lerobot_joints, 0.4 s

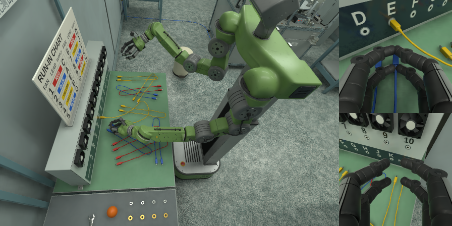R joints 33 -15 83 52 72 -97 75, 620 -350 219, 78 28 -56, 34 -94 0, 15, tips 18 -16 146, 18 16 146, -18 16 146, -18 -16 146. L joints 0 -16 61 48 58 -53 52, 670 74 39, 73 -49 -47, -56 -83 0, 0, tips 18 3 145, 18 -6 145, -18 -7 146, -18 8 146. Torso joints 698. Base. Camera 473 593 941, -13 -55 -82, -99 7 11
{"right_j1.pos": 33.2, "right_j2.pos": -15.2, "right_j3.pos": 83.0, "right_j4.pos": 52.0, "right_j5.pos": 71.8, "right_j6.pos": -97.3, "right_j7.pos": 74.7, "right_grip.pos": 12, "right_thumb_x.pos": 18.4, "right_thumb_y.pos": -15.7, "right_thumb_z.pos": 146.3, "right_index_x.pos": 18.4, "right_index_y.pos": 15.7, "right_index_z.pos": 146.4, "right_middle_x.pos": -18.4, "right_middle_y.pos": 16.0, "right_middle_z.pos": 146.3, "right_ring_x.pos": -18.4, "right_ring_y.pos": -15.7, "right_ring_z.pos": 146.5, "left_j1.pos": 0.0, "left_j2.pos": -16.0, "left_j3.pos": 61.1, "left_j4.pos": 47.9, "left_j5.pos": 58.0, "left_j6.pos": -52.6, "left_j7.pos": 51.8, "left_grip.pos": 0, "left_thumb_x.pos": 18.4, "left_thumb_y.pos": 2.6, "left_thumb_z.pos": 145.0, "left_index_x.pos": 18.4, "left_index_y.pos": -6.3, "left_index_z.pos": 145.5, "left_middle_x.pos": -18.4, "left_middle_y.pos": -7.1, "left_middle_z.pos": 145.9, "left_ring_x.pos": -18.4, "left_ring_y.pos": 8.5, "left_ring_z.pos": 146.0, "t1.pos": 698.2, "forward.pos": 0.0, "left.pos": 0.0, "turn_left.pos": 0.0}

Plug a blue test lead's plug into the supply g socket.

{"right_j1.pos": 33.2, "right_j2.pos": -15.2, "right_j3.pos": 82.9, "right_j4.pos": 51.9, "right_j5.pos": 71.8, "right_j6.pos": -97.3, "right_j7.pos": 74.7, "right_grip.pos": 12, "right_thumb_x.pos": 18.4, "right_thumb_y.pos": -16.4, "right_thumb_z.pos": 146.3, "right_index_x.pos": 18.4, "right_index_y.pos": 15.6, "right_index_z.pos": 146.5, "right_middle_x.pos": -18.4, "right_middle_y.pos": 16.1, "right_middle_z.pos": 146.3, "right_ring_x.pos": -18.4, "right_ring_y.pos": -16.1, "right_ring_z.pos": 146.5, "left_j1.pos": -10.9, "left_j2.pos": -21.9, "left_j3.pos": 75.3, "left_j4.pos": 48.2, "left_j5.pos": 28.9, "left_j6.pos": -51.5, "left_j7.pos": 86.3, "left_grip.pos": 0, "left_thumb_x.pos": 18.4, "left_thumb_y.pos": -26.6, "left_thumb_z.pos": 123.5, "left_index_x.pos": 18.4, "left_index_y.pos": 35.8, "left_index_z.pos": 111.0, "left_middle_x.pos": -18.4, "left_middle_y.pos": 36.7, "left_middle_z.pos": 110.0, "left_ring_x.pos": -18.4, "left_ring_y.pos": -36.1, "left_ring_z.pos": 110.2, "t1.pos": 698.2, "forward.pos": 0.1, "left.pos": 0.0, "turn_left.pos": 0.0}
